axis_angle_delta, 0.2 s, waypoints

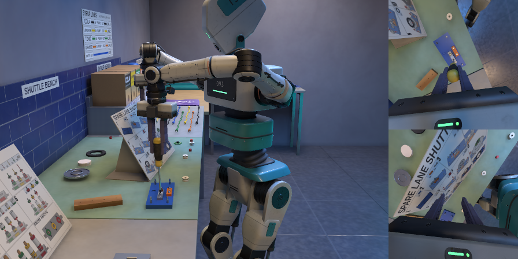R 380 -170 249, 0 1 -100, -97 26 0, 54. L 497 131 187, 0 0 -100, -60 80 0, 29. Base. Camera 1031 1238 565, -51 -83 -24, -85 52 -1

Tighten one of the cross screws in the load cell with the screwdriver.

right position: 0.1 0.0 0.0
left position: -0.2 0.0 -0.3; rotation: -0.01 0.00 -1.00 53.7; gripper: 0.0
base: 0.0 0.0 0.0
